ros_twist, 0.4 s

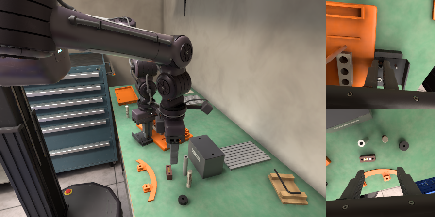R 475 -346 952, 0 0 -100, -8 -100 0, 59. L 426 -105 855, 0 0 -100, -91 -42 0, 8. Base. Camera 373 -787 1329, 15 87 -46, 99 -17 0

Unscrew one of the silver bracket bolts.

right_twist: {linear: {x: 0.000, y: 0.000, z: 0.000}, angular: {x: 0.00, y: 0.00, z: 0.00}}
right_gripper: {position: 0.059}
left_twist: {linear: {x: 0.001, y: 0.000, z: 0.001}, angular: {x: 0.00, y: 0.00, z: 1.31}}
left_gripper: {position: 0.023}
cmd_vel: {linear: {x: 0.000, y: 0.000}, angular: {z: 0.000}}
